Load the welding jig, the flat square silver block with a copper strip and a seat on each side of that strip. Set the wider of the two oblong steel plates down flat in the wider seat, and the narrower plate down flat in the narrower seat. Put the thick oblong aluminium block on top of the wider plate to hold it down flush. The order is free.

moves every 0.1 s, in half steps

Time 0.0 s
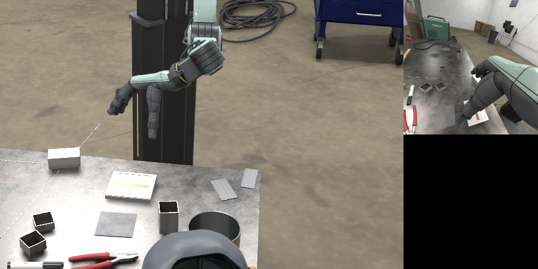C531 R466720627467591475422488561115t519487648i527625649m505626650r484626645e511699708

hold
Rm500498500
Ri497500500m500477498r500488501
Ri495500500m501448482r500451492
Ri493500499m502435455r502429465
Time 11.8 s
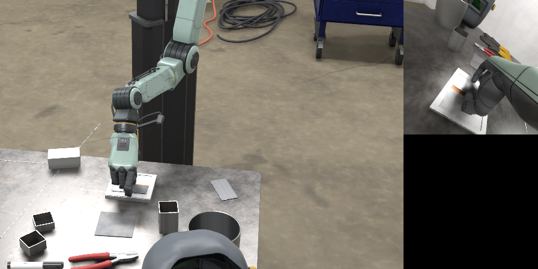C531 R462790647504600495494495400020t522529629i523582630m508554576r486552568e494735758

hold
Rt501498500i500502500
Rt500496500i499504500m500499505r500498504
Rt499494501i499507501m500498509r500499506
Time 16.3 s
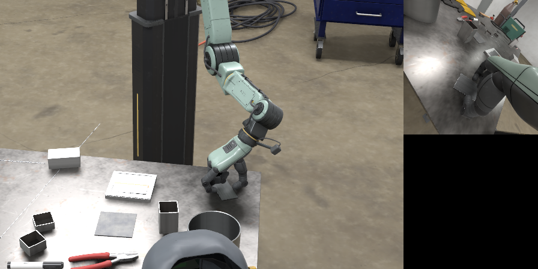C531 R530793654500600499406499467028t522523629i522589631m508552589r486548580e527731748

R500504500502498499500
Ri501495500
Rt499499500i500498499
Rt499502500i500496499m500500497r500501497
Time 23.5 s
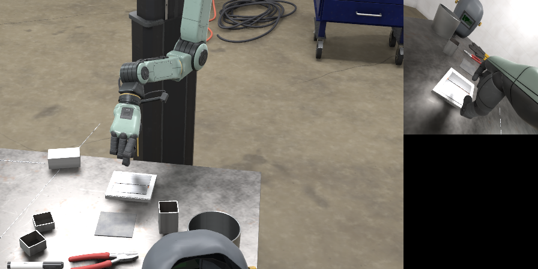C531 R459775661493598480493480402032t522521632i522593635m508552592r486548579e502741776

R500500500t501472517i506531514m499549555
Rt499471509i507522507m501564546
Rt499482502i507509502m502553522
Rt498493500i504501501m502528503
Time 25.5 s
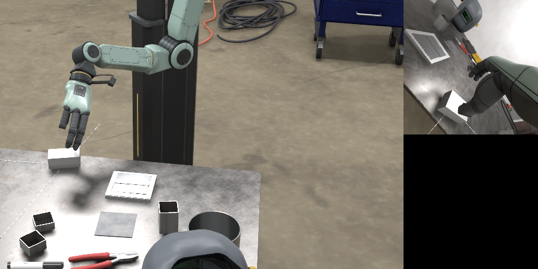C531 R415768679472592472517476404086t520504649i531608650m508609650r487548578e488738775

R464528514503498505500t500498500m500502500
R485524506502500503500
R497510502
R501502502
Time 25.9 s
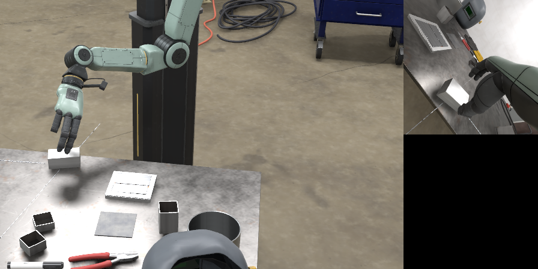C531 R409772681470592473519478404089t519502649i531610650m508610650r487548580e485738774

hold
hold
R500518500t500503500i500496500m500496500
R498536501t500506500i500493500m500493500
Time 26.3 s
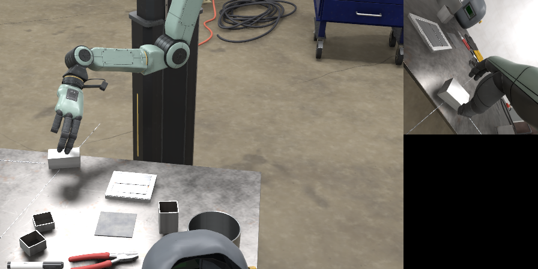C531 R409774682470592473519478404089t519502649i531610650m508610650r487548580e486738774

R499546503t500510500i500490500m500490500
R501544502t500511500i500495500m500490500
R500534500t500504500i500495500m500495500
R500520500t500503500i500495500m500496500
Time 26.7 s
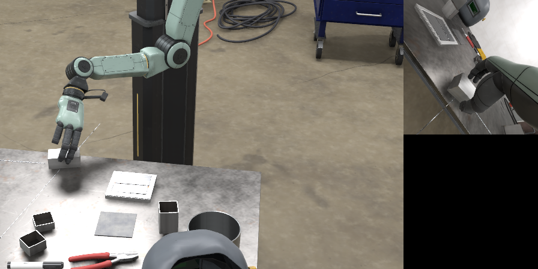C531 R409783682470592473519478404068t520513649i531601650m508599650r487548580e486738775

Rt500503500
Rt500503500i500499500m500498500r500500499
R500500500t500499500i500499500r499500500
Rt500499500
Rt500505500i500497500m500498500r500500499
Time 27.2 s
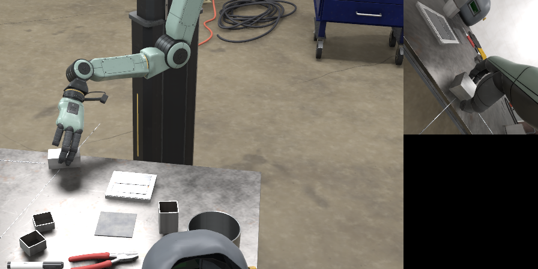C531 R409784682470592473519478404064t520514649i531597650m508597650r486548580e486738775

Rt500503500m500497500r501500500
Rt500506500i500494500m500494500
Rt500507500i500492500m500492500r500500501
Rt500510500i500490500m500490500
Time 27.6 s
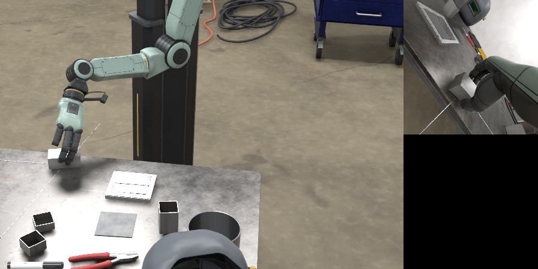C531 R409784682470592473519478404055t520518649i531592650m508593650r487548579e486738775

Rt500502500i500497500m500499500
Rt500510498i500496499m500496498r500500498
Rt501522496i499492498m499491497r500500496
Rt502529493i499487497m499487496
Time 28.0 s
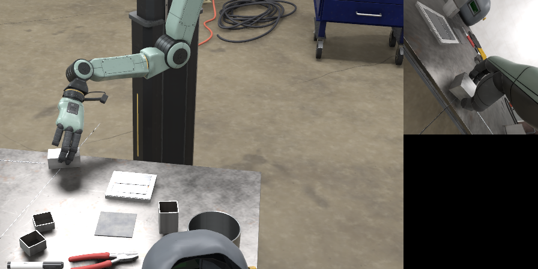C531 R409784682470592473519478404050t519521649i531590650m508591650r487549578e486738775

Rr500500496
Rt503529493i499485497m500485496r500500497
Rr500500497
Rr500501497
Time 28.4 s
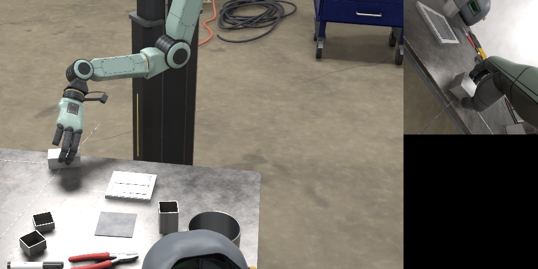C531 R409784682470592473519478404049t519522649i531589650m508590650r487549574e486738775

R500492500r500501497
R500482500
R500468500r500501497
R500456500
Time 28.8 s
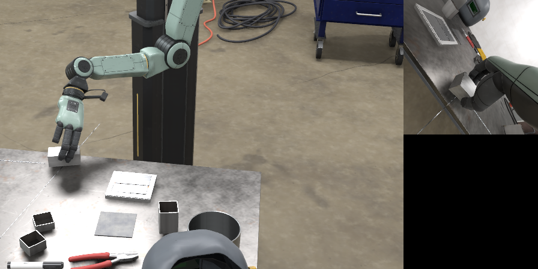C531 R409783682470592473519478404049t521521649i531589650m509590650r487550571e486738775

R501446502
R501446502r500501498
R500464500
R500486500
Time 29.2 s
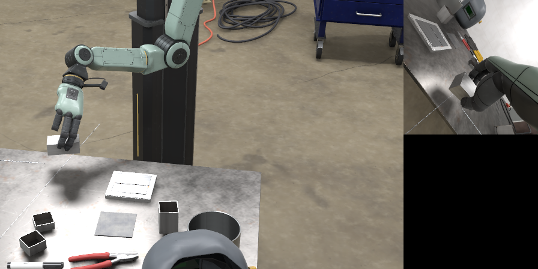C531 R409772682470592473519478404049t521521649i531589650m509590650r487551568e485738774

hold
hold
R519498494
R542498485500504500500
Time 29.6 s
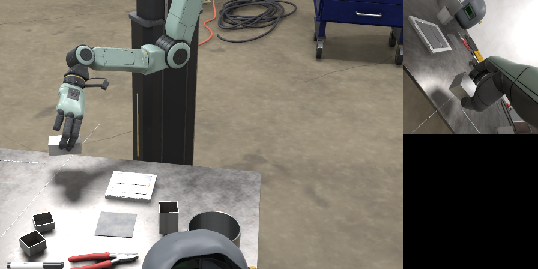C531 R411772681470592473519478404049t521521649i531589650m509590650r487551567e486738774

R567500476501508502500
R583502468501510502500
R594502462501512502500
R596500463501512502500
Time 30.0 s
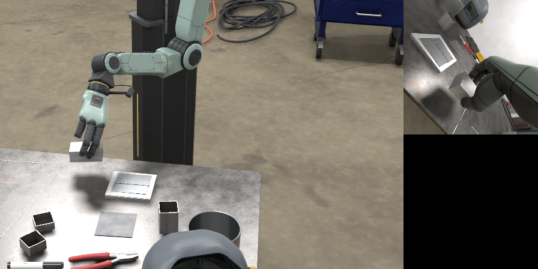C531 R430773673467592478510480403049t521521649i531589650m509589650r487551567e497740777

R596500463499512503500
R595502464498514501500
R596504463500514500500
R594504462501512502500
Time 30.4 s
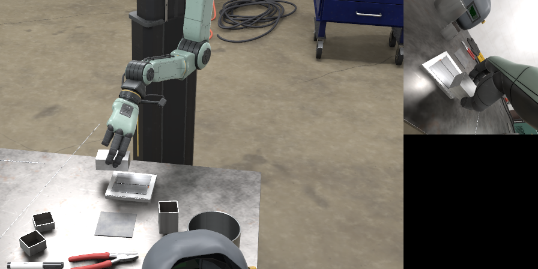C531 R451774664463591482500481402049t521521649i531589650m509589650r487551567e504742781

R583514468501508502500
R567522476498506501500
R542526485
R519524494
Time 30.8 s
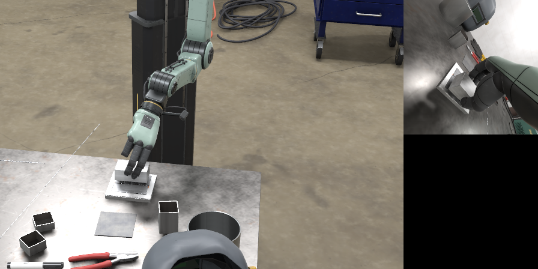C531 R463780660462591483496480402049t521521649i531589650m509589650r487551567e507742781

R506512499499500498500t500529493r500501500
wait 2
R500502500t500522495i499489498m499489497
Rt500507499i499496499m500496499
Rt501500500i500501500m501500500
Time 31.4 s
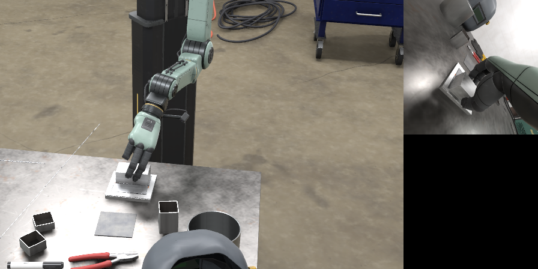C531 R464781659462591483496480402049t520521649i531589650m508590650r487552567e507742781

Rt501500500m500501500
Rt501500500i500501500m500501500
Rt500499500i500501500
Rt500497500i500503500m500503500
Rt500494500i500507500m500507500r500498503
Rt500492500i500509500m500510500r500499506
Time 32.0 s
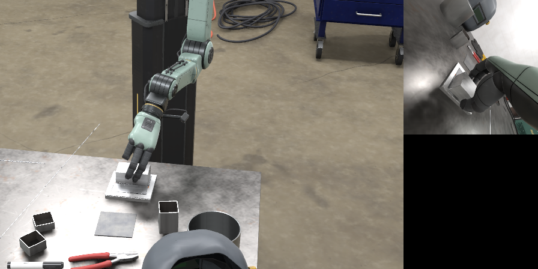C531 R464781659462591483496480402058t520517649i531594650m509594650r487552568e507742781

Rm500507500r500499506
Rt499497500r500499507
Rm499500500r500499506
R500496500r500498505
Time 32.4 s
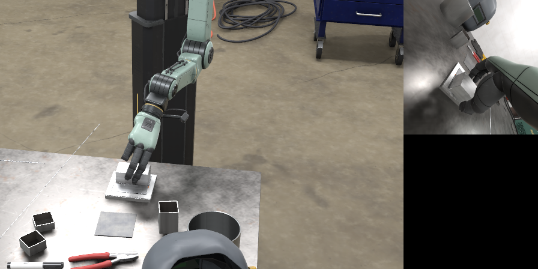C531 R464781659462591483496480402071t519511649i531600650m508601650r487550577e507742781

R501480502r500499503
R502460503
R502436511496498493500
R504420519490498487500
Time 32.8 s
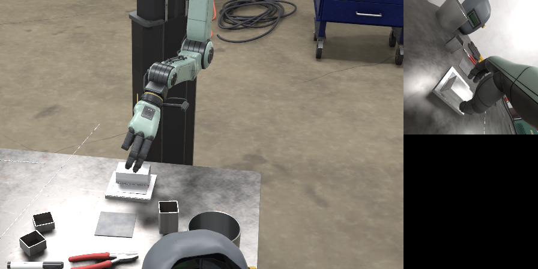C531 R464773660464591481496479402071t519511649i531600650m508601650r487549579e507742781

R504416528488496484500
R506422534488496484500
R506440531490498487500
R506460522493498492500
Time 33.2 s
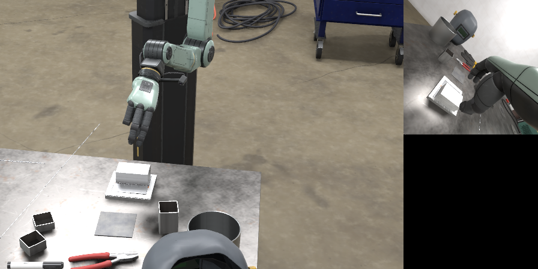C531 R466755667475593471496469405071t519511649i531600650m508601650r487549579e508742786

R504480511497498495500
hold
hold
hold
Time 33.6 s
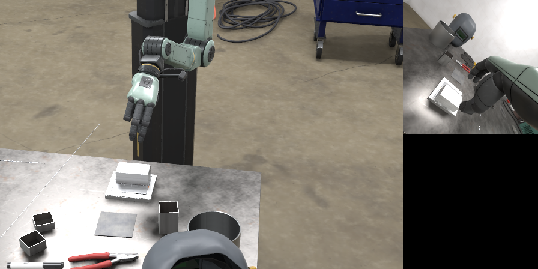C531 R466754668477593471496469405071t519511649i531600650m508601650r487549579e508742786

hold
hold
hold
hold
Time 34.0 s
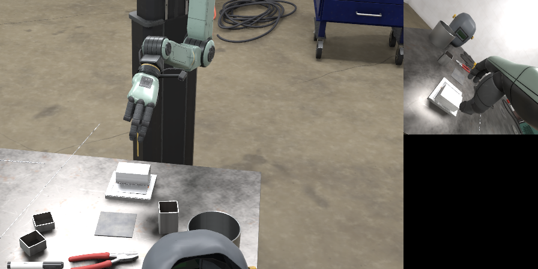C531 R467754668477593471496469405071t519511649i531600650m508601650r487549579e508742786

hold
hold
hold
hold
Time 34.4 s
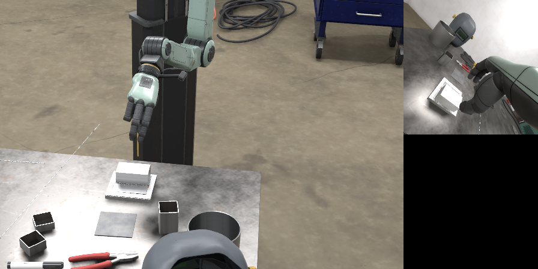C531 R466754668477593471496469405071t519511649i531600650m508601650r487549579e508742786

done
